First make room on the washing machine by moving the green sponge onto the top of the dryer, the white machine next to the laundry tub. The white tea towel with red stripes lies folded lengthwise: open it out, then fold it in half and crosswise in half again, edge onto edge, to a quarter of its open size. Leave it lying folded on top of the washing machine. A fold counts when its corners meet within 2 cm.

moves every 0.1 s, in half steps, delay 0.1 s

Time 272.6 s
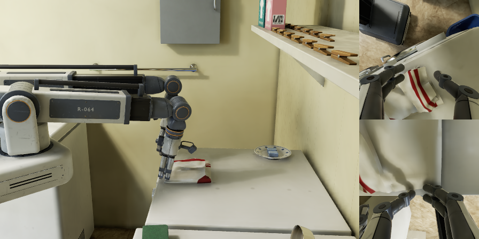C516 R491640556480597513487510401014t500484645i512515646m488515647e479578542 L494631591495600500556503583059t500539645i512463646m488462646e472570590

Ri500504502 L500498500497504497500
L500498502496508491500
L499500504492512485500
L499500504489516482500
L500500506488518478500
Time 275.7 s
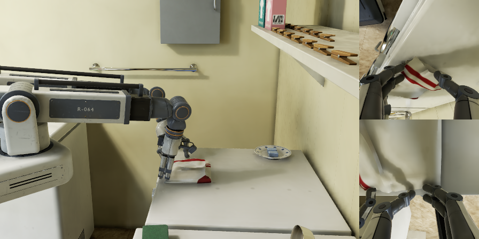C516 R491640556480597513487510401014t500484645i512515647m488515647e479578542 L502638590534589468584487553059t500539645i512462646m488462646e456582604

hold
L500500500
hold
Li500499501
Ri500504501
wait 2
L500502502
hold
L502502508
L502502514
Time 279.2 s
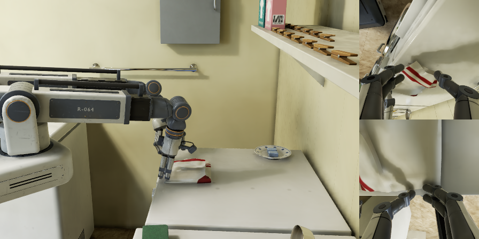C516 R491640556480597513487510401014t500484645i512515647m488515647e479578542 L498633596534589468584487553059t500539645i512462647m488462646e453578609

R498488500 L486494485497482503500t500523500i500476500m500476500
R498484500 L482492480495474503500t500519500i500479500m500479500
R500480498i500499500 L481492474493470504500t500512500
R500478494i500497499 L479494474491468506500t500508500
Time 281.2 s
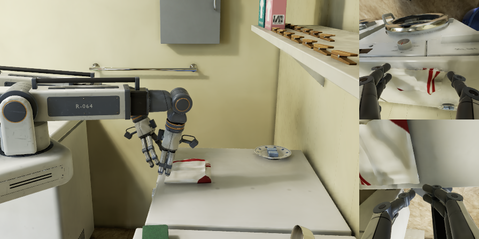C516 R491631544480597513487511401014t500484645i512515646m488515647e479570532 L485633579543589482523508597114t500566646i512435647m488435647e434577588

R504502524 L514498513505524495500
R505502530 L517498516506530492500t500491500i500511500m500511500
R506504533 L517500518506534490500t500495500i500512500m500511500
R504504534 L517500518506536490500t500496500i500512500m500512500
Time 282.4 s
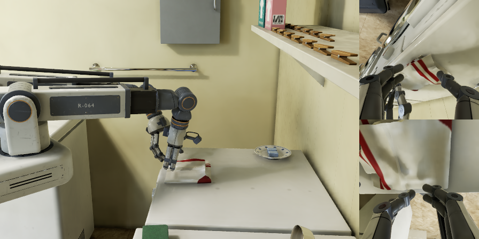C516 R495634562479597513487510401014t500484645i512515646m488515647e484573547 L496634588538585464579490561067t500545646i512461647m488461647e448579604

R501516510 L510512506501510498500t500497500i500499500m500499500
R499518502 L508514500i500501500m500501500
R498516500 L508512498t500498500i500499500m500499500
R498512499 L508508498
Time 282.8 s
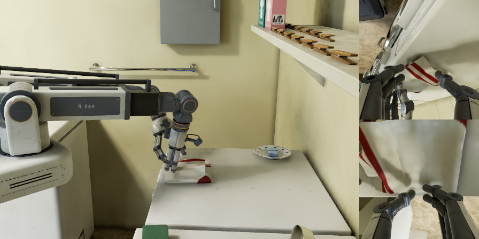C516 R496637565479597513487510401014t500484645i512515646m488515647e485576549 L499636589536585462584488553061t500541646i512463647m488463647e452582607

R498506500 L510502499
R498502499 L510500499
R498502500 L511498501
R498502500 L511498501
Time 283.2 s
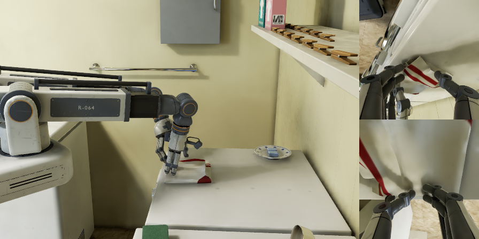C516 R496640565479597513487511401014t500484645i512515646m488515647e485577549 L501638589536585462584488553060t500540646i512462647m488462647e454583607

R498502500 L510498499
L508500498
Ri500501501 L502502500
L500504502
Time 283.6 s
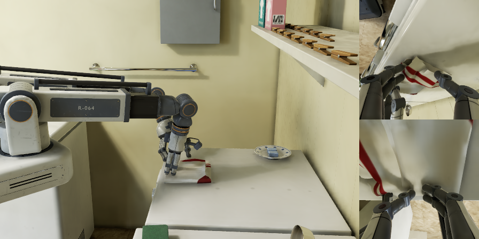C516 R496640565480597513487510401013t500484645i512514646m488515647e485578549 L503638589536585462584488553060t500539646i512462647m488462647e456583607

hold
Ri500502502 L498504500
hold
Ri500503502
Ri500503501
hold
Ri500504501
R498502500
L499504504i500499501
L500504508
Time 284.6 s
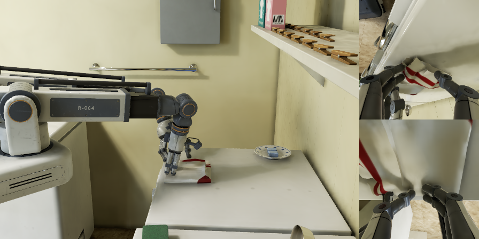C516 R496640565480597513487510401013t500484645i512514646m488515647e485578549 L503638589536585462584488553060t500539646i512463646m488462647e457584607

Ri500504502 L499504513i500499501
Ri500505502 L500504516i500499501
L501504518
L501504518
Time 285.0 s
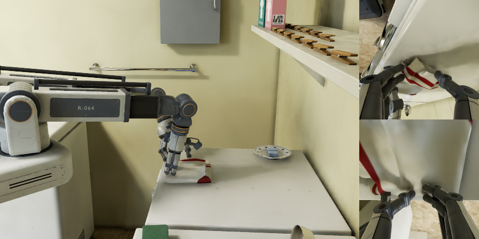C516 R496640565480597513487510401013t500484645i512514646m488515647e485578549 L503638591536585461584489554061t500539646i512461647m488462647e457584609

L500504516
L500504516i500501500
Ri500506503 L500506515i500502500
L499506511i500503500
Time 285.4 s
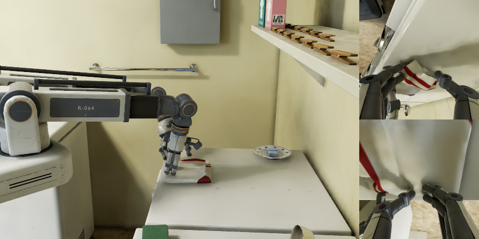C516 R496640565480597513487510401013t500484645i512514646m488515647e485578549 L504638593536585461584489554061t500539646i512460647m488462647e457584611

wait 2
Ri500506502 Li500504501
L499504502
Ri500507502 L499500502
L499496504i500504500
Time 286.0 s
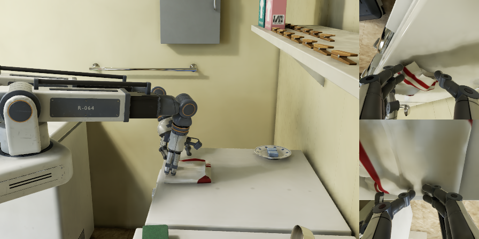C516 R496640565480597513487510401013t500484645i512514647m488515647e485578549 L504638594536585461584489554061t500539646i512461647m488462647e457584612

L499492502i500504500
L495484497502496500500t500504500i500498500m500495500
L483482492499486502500t500512500i500486500m500487500
L472484488497476505500t500519500i500479500m500480500
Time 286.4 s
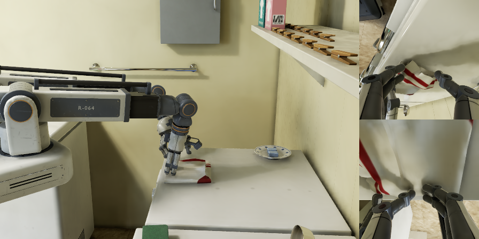C516 R496640565480597513487510401014t500484645i512515646m488515647e485578549 L503636595537585463583488555062t500541646i512463647m488460647e457582611

L465486484496470507500
L463486483494466508500i500489499
L460486481494466508500
L463486483494466508500
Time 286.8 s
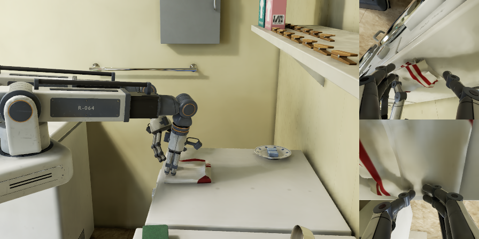C516 R496640565480597513487510401014t500484645i512515646m488515647e485578549 L495634591541586469566496575098t500558646i512443647m488442647e446579605

Ri500507503 L467488486496472507500
L477492489497480505500
L488496495499490502500
hold
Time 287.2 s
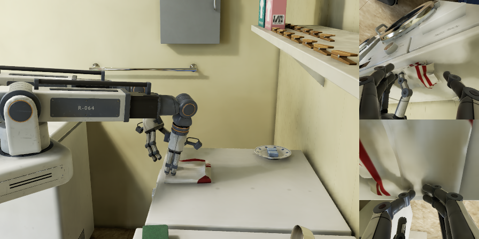C516 R496640565480597513487510401014t500484645i512515647m488515647e485578549 L490632589542587473554500584099t500559646i512442647m488442647e440577600

hold
R498496499
R500488498500500498500i500508502m500501500
R502488500493500489500
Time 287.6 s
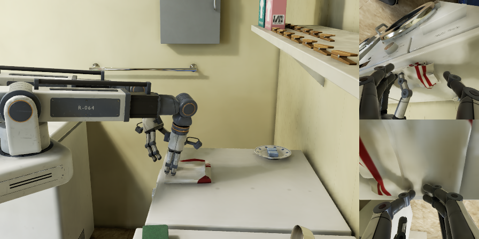C516 R496639565480597513487510401015t500484645i512517648m488515647e485578549 L490632589542587473554500584099t500559646i512442647m488442647e440577600

R504492501486500479500i500503500
R504500499483500473500i500496499
R504506499483500473500i500494498
R504510499489500482500i500494498
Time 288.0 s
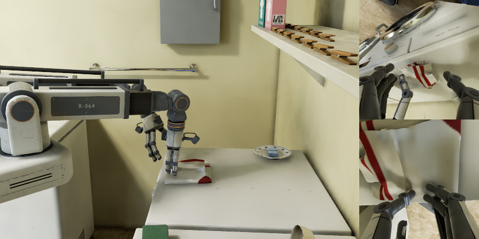C516 R498639564497600502488502401016t500484645i512519648m488516647e477576553 L490632589542587473554500584099t500559646i512442647m488442647e440577600

R500510500
R500508498 L498498499
R498506500
R498504500t500499500
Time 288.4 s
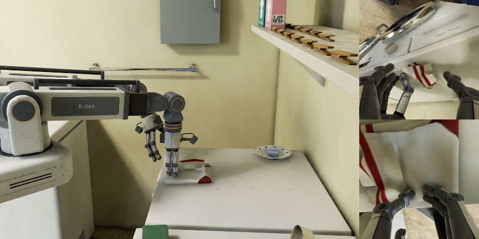C516 R498641564500600500489500401014t500484645i512516646m488515646e475577554 L490632589542587473554500584099t500559646i512442647m488442647e440577600

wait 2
R498502500
Rt500502500i500497500m500498500
R498502499i500498500m500499500
R499502494t500506498i500496499m500496499
R498502492t500508497i500494498m500494498
R498500492t500508497
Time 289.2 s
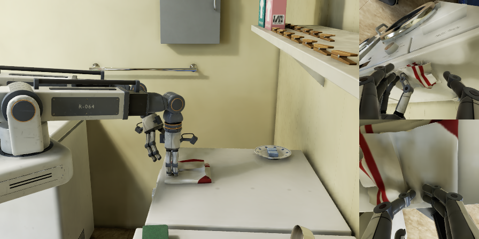C516 R498641564500600500489500401011t500486645i512514646m488513646e475577554 L490632589542587473554500584099t500559646i512442647m488442647e440577600

R496500493i500496499m500496499
R496498493i500497499
R499498494m500498500
R499498496t500502500m500498500
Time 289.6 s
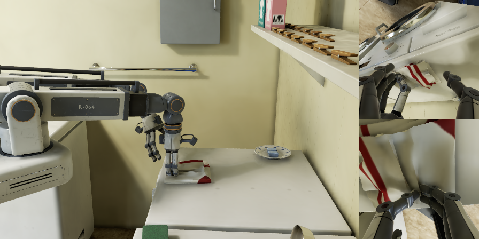C516 R498641562500600500489500401000t500492643i512509645m488508644e475577552 L490632589542587473554500584099t500559646i512442647m488442647e440577600

Rt500502500
Ri500498500
Rt500503499m500498500
hold
Ri500498500
Rt500503499m500498499
R498496500
R499494502t500501500i500501500m500499500
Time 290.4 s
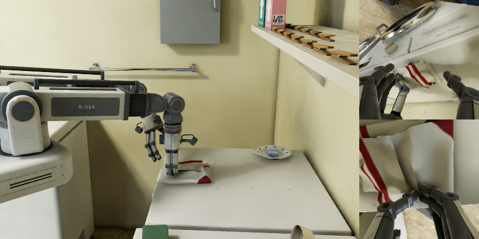C516 R498641562500600500489500401000t500493643i512507645m488507645e475577552 L490632589542587473554500584099t500559646i512442647m488442647e440577600

R499494504t500495501i500505501m500505501
R500494506t500489503i500510502m500509502
R500492506t500491503i500507502m500508502
R499484504t500491501i500507501m500508501
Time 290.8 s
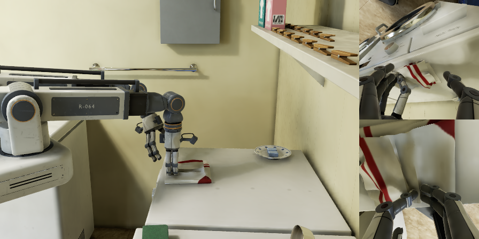C516 R498640563500600500489500401011t500485645i512514646m488513646e475576553 L490632589542587473554500584099t500559646i512442647m488442647e440577600

R499476502
R498464499t500497500i500503500m500503500
R499458494
R497466488
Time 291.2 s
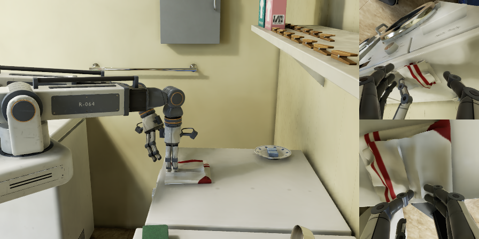C516 R498634563500600500489500401020t500481646i512518647m488518647e475571553 L490632589542587473554500584099t500559646i512442647m488442647e440577600

R497476486
R497488488
hold
hold
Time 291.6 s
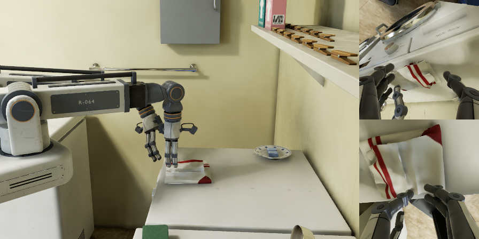C516 R498631561500600500489500401020t500481646i512518647m488518647e474569551 L490632589542587473554500584099t500559646i512442647m488442647e440577600

hold
R497500497t500502499i500498499m500499499 L502498501502506500500t500489500i500508500m500508500
R498506490t500506498i500496499m500496499 L505498503501514498500t500485500i500512500m500511500
R498512484t500502500i500499500m500499500 L509500504503522495500t500487500i500512500m500511500
R497516480t500503499i500498499m500497499 L513502503504528493500t500494500i500512500m500511500
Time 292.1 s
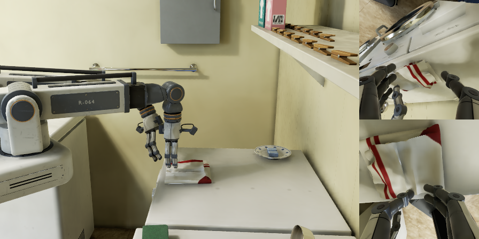C516 R497632560500600500489500401017t500483645i512516646m488517646e474570550 L491632589541587472558499582086t500551646i512448647m488448647e441577601

R495518479t500505498i500496499m500495499 L516502504506532490500i500510500m500511500
R494518477t500501500i500500501m500500501 L514502505506534490500t500498500i500505500m500505500
R497516478t500502500i500498500m500499500 L512500505504532493500t500495500i500504500m500505500
R497516480t500496502i500502501m500502501 L511500503504528493500t500503500m500502500
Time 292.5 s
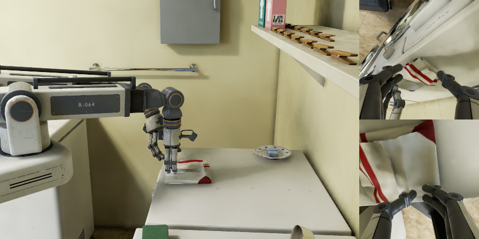C516 R497636555500600500489500401010t500487644i512514646m488514646e474574546 L494633590539586466576491564067t500544646i512460647m488459647e447579606

R497516486t500498501i500501500 L509500502503520495500t500498500i500506500m500507500
R498512490 L504500501501512498500i500501500m500501500
R499510496 L502498501501506498500t500494500i500502500m500502500
R498510499 L500496500t500498500i500499500m500498500
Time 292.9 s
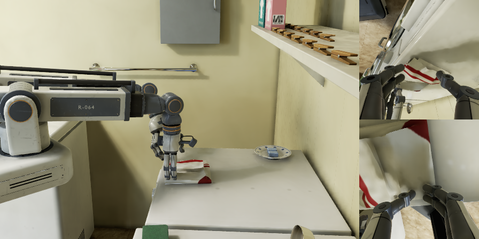C516 R497640552500600500489500401013t500485645i512515646m488515646e473576544 L496634590536585462584488554062t500542646i512463647m488463647e449580608

R498508500 Lt500498500m500499500
R498504500
hold
Rt500499501i500500501
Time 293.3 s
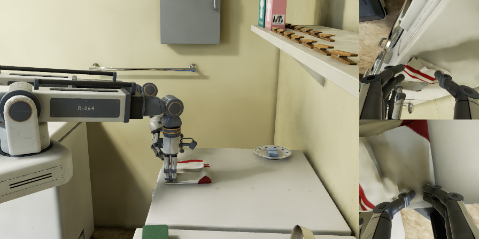C516 R497641552500600500489500401013t500485645i512515646m488515646e473577544 L496634590537585462584487553060t500540646i512463647m488462647e449579608

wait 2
L499506494
R498504500m500501501 L499514488
Ri500501501 L501516487
Rt500498501 L504514491
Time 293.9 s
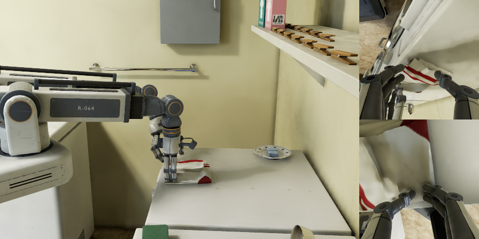C516 R497641552500600500489500401013t500485645i512515646m488515646e473577544 L496636589537585462584487553060t500540646i512463647m488462647e449581607

L509512496
L512506499
Rt500498500 L515500500
L513498501
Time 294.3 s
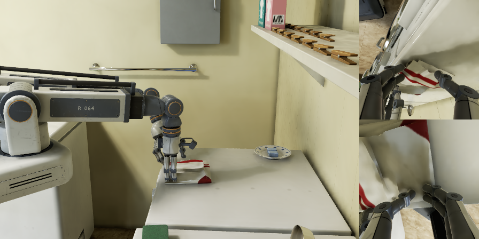C516 R497641552500600500489500401013t500484646i512515647m488515647e473577544 L499638588537585462584487553060t500540646i512463647m488462647e452583606

L513500501
L510500499
L506502500
Ri500502501 L502504500
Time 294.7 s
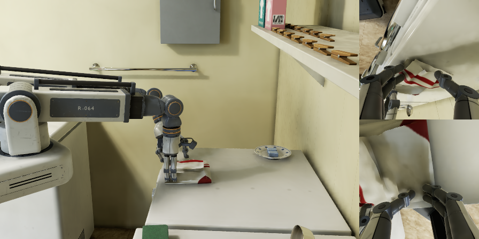C516 R497641552500600500489500401014t500484645i512514647m488514647e473577544 L501638588537585462584488553060t500540646i512462647m488462647e454583606

Rm500502501
Rt500499501
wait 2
L500498502
Rt500498501 L502492501
Ri500503500m500502500 L504492501i500500501
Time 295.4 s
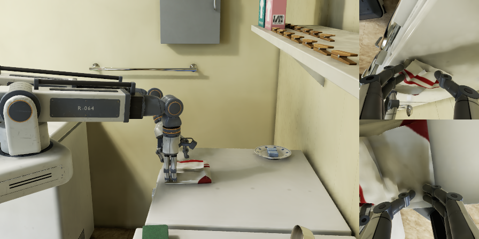C516 R497641552500600500489500401013t500484645i512515647m488515647e473577544 L501638588536585462584488553060t500540646i512462646m488462647e454583606

L507496502
Rm500503500 L507502502
Ri500502501 L504508501
Rm500502501 L500506500
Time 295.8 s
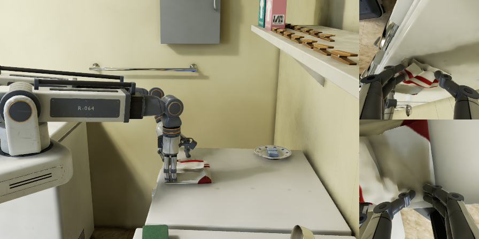C516 R497641552500600500489500401014t500484645i512515646m488515646e473577544 L503638589537585462584488553060t500540646i512462647m488462647e456583606

Li500500499
hold
Rt500497501
Ri500502502
L499502504i500500501
L500502506
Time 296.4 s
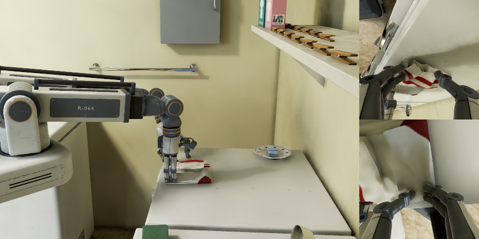C516 R497641552500600500489500401014t500484645i512515646m488515646e473577544 L503638588536585462584488553060t500540646i512462646m488462647e456584606

L498504509
L499504513
L499504513
L499502513
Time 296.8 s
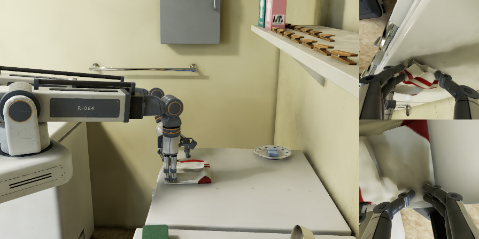C516 R497641552500600500489500401014t500484646i512515647m488515646e473577544 L503638590536585462584488554060t500540646i512462646m488462647e456584608

Ri500503501 L498500509i500500502
L498496507
L495490503i500501501
L491484504
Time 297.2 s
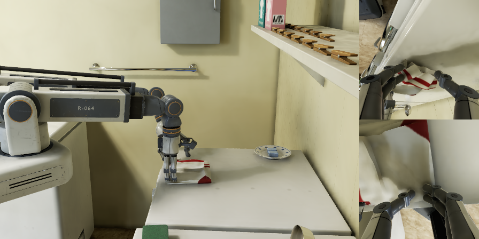C516 R497641552500600500489500401014t500484646i512515647m488515646e473577544 L502638591536585462584488554061t500540646i512461647m488462647e456583609

L484480504
Rm500501501 L480478503i500500499
L480482503i500500499
L484488502
